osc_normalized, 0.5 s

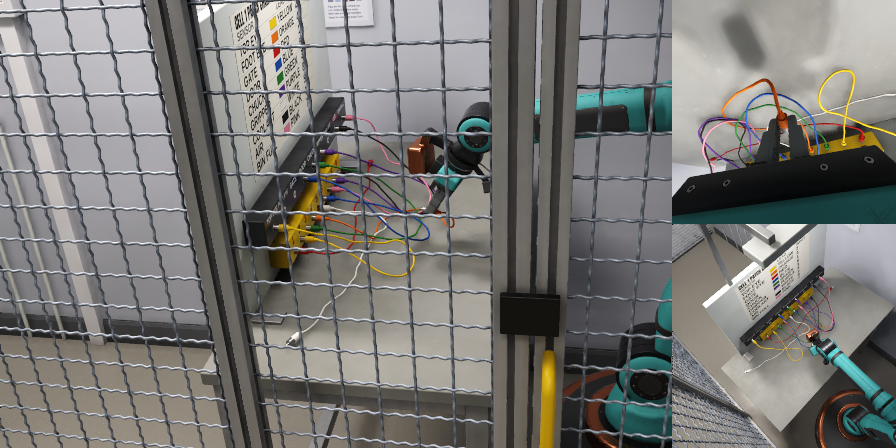R 524 95 104, 49 6 -87, -14 99 -1, 13. Camera -253 1452 901, 54 -70 -47, -82 -57 -9

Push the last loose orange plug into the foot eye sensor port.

[0.239, 0.508, 0.132, 0.000, 0.026, 0.135, 1.00]
